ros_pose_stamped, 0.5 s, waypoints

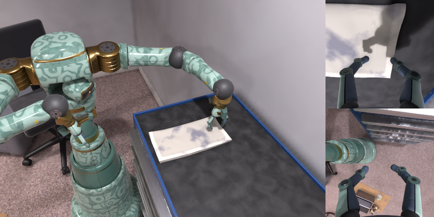R 320 20 1052, -5 26 -97, 99 17 0, 36, tips 0 -24 97, 0 23 97. L 368 482 993, 0 0 -100, 1 100 0, 35, tips 0 23 96, 0 -22 97. Camera 904 80 1646, -71 25 -66, 35 94 -2
right_pose: {position: {x: 0.3196, y: 0.0197, z: 1.0515}, orientation: {x: -0.639, y: -0.758, z: -0.085, w: 0.101}}
right_gripper: {position: 0.0360}
right_thumb: {thumb_x: 0.0000, thumb_y: -0.0238, thumb_z: 0.0966}
right_index: {index_x: 0.0000, index_y: 0.0231, index_z: 0.0966}
left_pose: {position: {x: 0.3677, y: 0.4821, z: 0.9927}, orientation: {x: -0.007, y: -1.000, z: -0.001, w: 0.000}}
left_gripper: {position: 0.0345}
left_thumb: {thumb_x: 0.0000, thumb_y: 0.0230, thumb_z: 0.0964}
left_index: {index_x: 0.0000, index_y: -0.0225, index_z: 0.0968}

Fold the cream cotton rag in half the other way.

right_pose: {position: {x: 0.3195, y: 0.0195, z: 1.0516}, orientation: {x: -0.639, y: -0.758, z: -0.085, w: 0.102}}
right_gripper: {position: 0.0367}
right_thumb: {thumb_x: 0.0000, thumb_y: -0.0243, thumb_z: 0.0966}
right_index: {index_x: 0.0000, index_y: 0.0236, index_z: 0.0966}
left_pose: {position: {x: 0.3679, y: 0.4805, z: 0.9738}, orientation: {x: -0.009, y: -1.000, z: -0.001, w: -0.001}}
left_gripper: {position: 0.0346}
left_thumb: {thumb_x: 0.0000, thumb_y: 0.0237, thumb_z: 0.0961}
left_index: {index_x: 0.0000, index_y: -0.0223, index_z: 0.0968}
